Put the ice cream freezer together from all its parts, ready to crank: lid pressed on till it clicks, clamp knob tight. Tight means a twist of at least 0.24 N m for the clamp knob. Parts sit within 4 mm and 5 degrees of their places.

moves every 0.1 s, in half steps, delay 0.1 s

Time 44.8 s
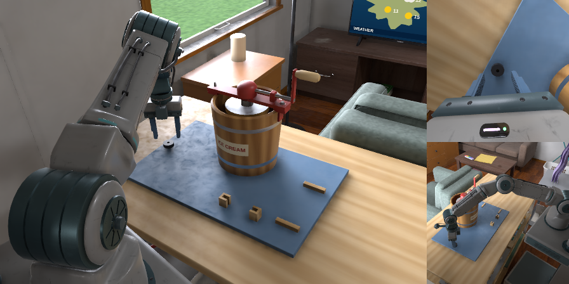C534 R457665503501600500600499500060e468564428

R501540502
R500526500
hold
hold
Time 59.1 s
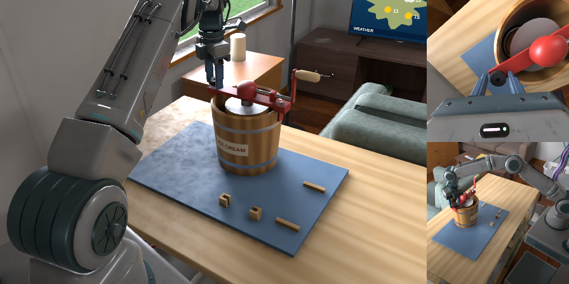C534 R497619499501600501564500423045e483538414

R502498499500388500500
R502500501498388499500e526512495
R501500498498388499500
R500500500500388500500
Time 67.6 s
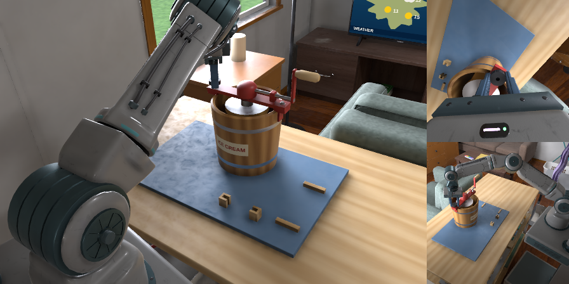C534 R497619499501600501509499600032e495544412

R498500499500612500500
R498500499500612500500e487492502
R498500501500612500500
R499500502500610500500
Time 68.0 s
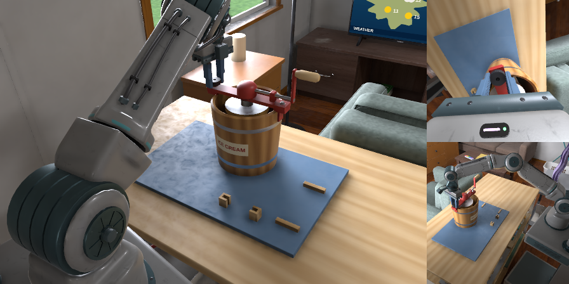C534 R497619499501600501586499552032e491542413

R499500502501612502500
R499500502502612501500
R499500502502612501500
R499500502502612501500
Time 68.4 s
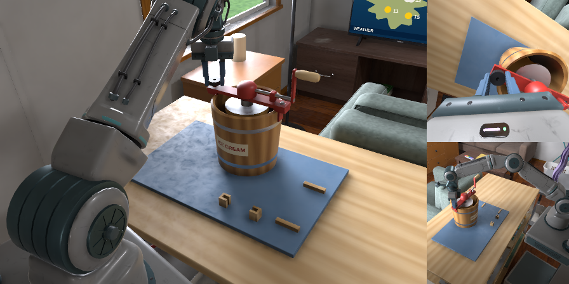C534 R497619499501600500596499471032e486539414

R500500500502612501500
R502500501502612501500
R502500501502612501500e487496502
R502500501502612501500
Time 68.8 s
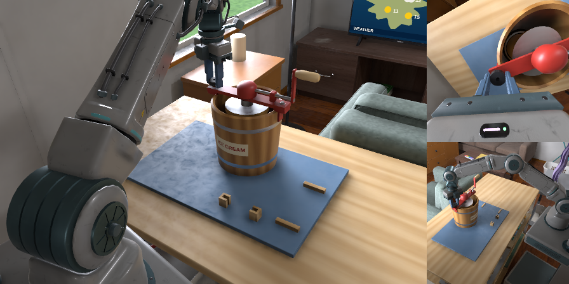C534 R497619499501600500543500410032e482538415

R502500501502612501500
R500500500502612501500
R500500500502612501500
R500500500502612501500
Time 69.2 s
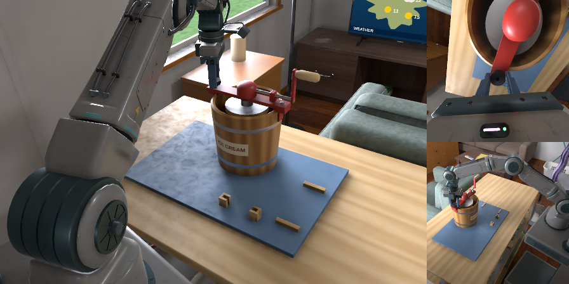C534 R497619499501600500461500408032e477538416

R502500501502612501500
R502500501502612501500
R502500499501604498514
R502500499501564498513
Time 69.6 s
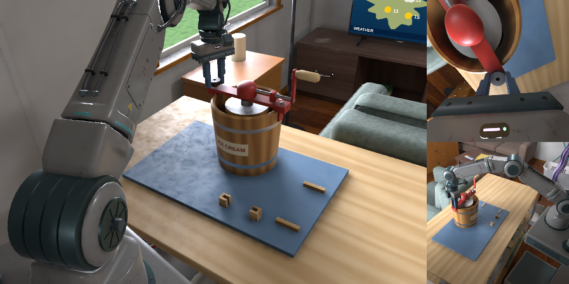C534 R497619499501600500406501465045e473538417

R500500500502524501500
hold
R500500500500492500500
R500500500500452500500
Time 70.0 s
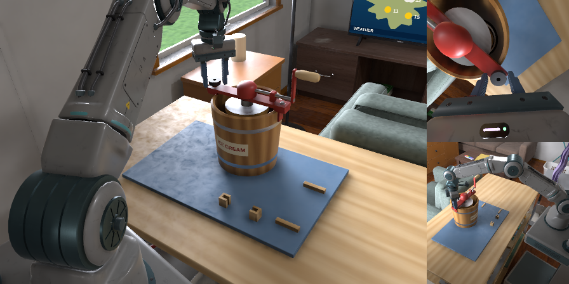C534 R497619499501600501403501475045e472537417

R498500499500410500500e523498494
R498498499501392498500
R500498500501388498500
R500500500500388500500
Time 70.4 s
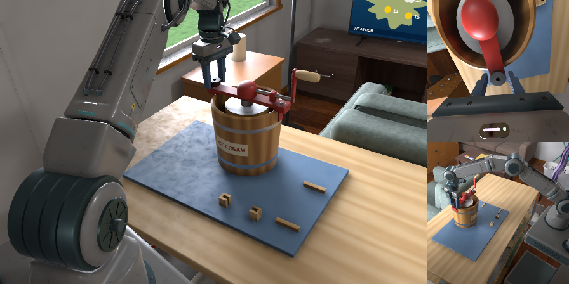C534 R497619499501600501447502415045e477537416

R500500500498388499500
R500500500500388500500
R500500500500388500500
R501500498500388500500
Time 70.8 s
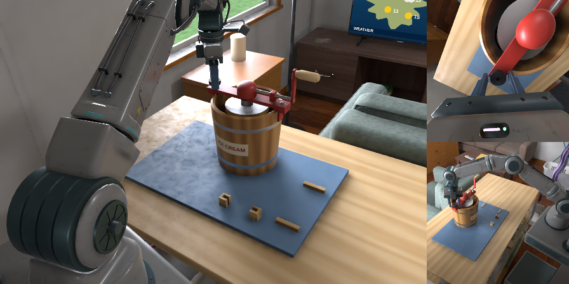C534 R497619499501600501528501404045e481538415

R500498500500390500500
R500498500500390500500e526510495
R502500499501388498500
R502500499501388498500
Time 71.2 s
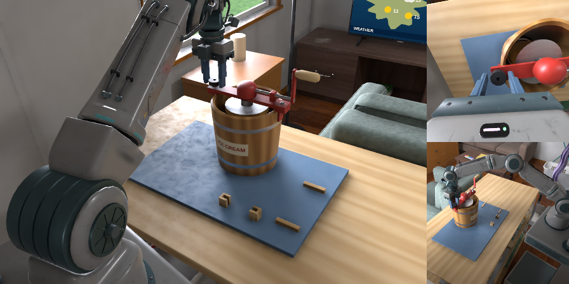C534 R497619499501600501590500456045e486539413

R498500499498388499500
R500500500498390499500
R500500500500390500500
R501500498500388500500
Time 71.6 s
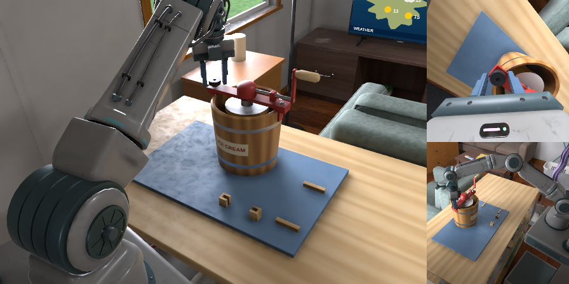C534 R497619499501600501593499536045e490541413

R500500500500388500500
R500500500500388500500
R500498500501388498500e522514496
R500500500501388498500
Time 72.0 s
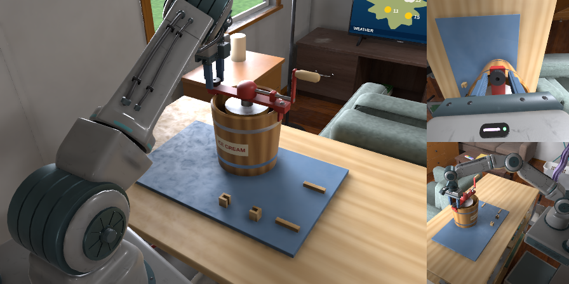C534 R497619499501600501544499590045e492543412

R500500500500396500500
R500500500500436500500
R501500498500476500500
hold
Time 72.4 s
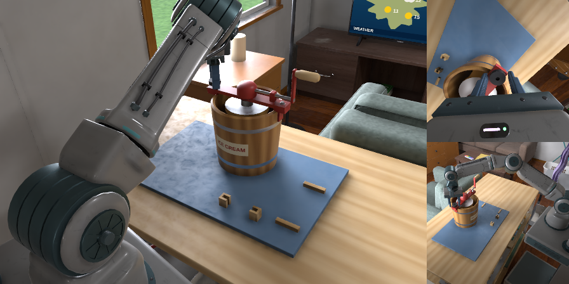C534 R497619499501600501485499599045e496545412

R500500500500502500460
R500500500500502500460
R500498500500500500463
hold
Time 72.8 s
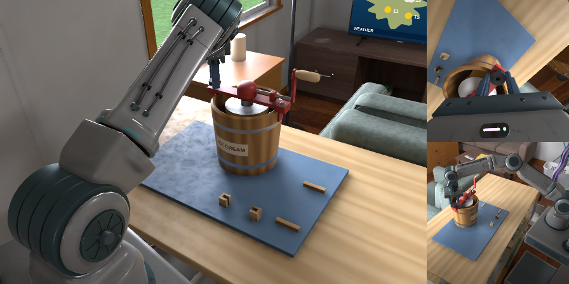C534 R497619499501600501486499599033e496545412

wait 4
R498498499
hold
hold
R498496499500546500500
R498498499500594500500
R498498501500610500500
R498498501500610500500
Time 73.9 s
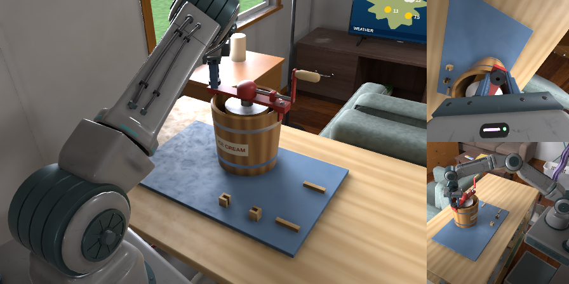C534 R497619499501600501529499596033e493543412

R498498501500612500500
R498498501502612501500e489490503
R498498501502612501500
R498498501502612501500
